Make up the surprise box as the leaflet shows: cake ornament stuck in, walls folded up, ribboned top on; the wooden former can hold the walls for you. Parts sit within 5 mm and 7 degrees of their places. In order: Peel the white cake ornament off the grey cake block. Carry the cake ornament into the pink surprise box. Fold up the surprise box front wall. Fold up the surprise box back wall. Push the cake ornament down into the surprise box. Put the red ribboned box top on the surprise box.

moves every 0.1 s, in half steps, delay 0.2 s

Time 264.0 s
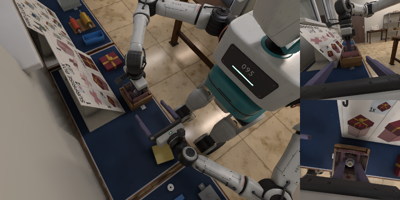C563 R491696350500600500445500583032e503622423 L507683324445521581583500556128e612660238

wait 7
R500502500
hold
R500504500
R500504500
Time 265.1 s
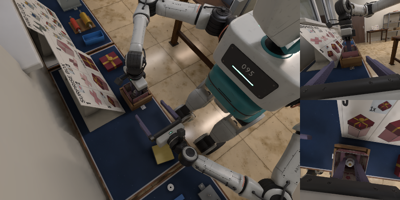C563 R491696350500600500445500583032e503622424 L507683324445521581583500556128e612660238

hold
R500504500
R500508500
R500510500
R500512500
R500514500
R500516500
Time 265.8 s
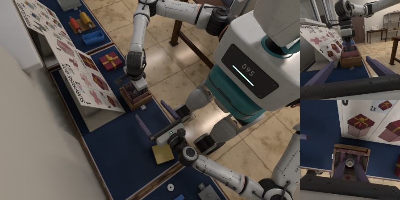C563 R491697350500600500445500583032e502622423 L507683324445521581583500556128e612660238

R500518500
R500520500
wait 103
R500516500
R500514500
R500512500
R500510500
R500508500
R500506500
R500504500
hold
hold
hold
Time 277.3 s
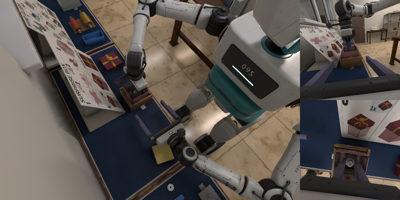C563 R491697350500600500445500583032e503623423 L507683324445521581583500556128e612660238

hold
hold
hold
hold
hold
hold
R500502500
hold
hold
hold
hold
hold
hold
hold
hold
hold
hold
hold
hold
hold
hold
hold
hold
hold
hold
hold
hold
hold
hold
hold
hold
hold
hold
hold
R500500500
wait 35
R500498500
hold
hold
hold
hold
hold
hold
hold
R500494500
R500488500
R500482500
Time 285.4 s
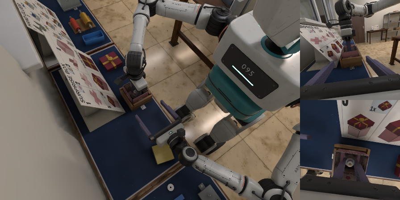C563 R491696350500600500445500583032e503622424 L507683324445521581583500556128e612660238

R500480500
R500480500
R500482500
hold
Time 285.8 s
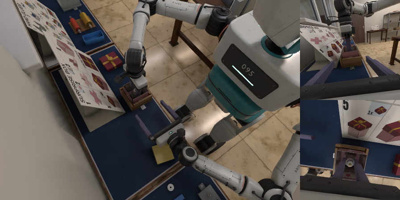C563 R491692350500600500445500583032e503621424 L507683324445521581583500556128e612660238

hold
R500504500
R500510500
R500516500
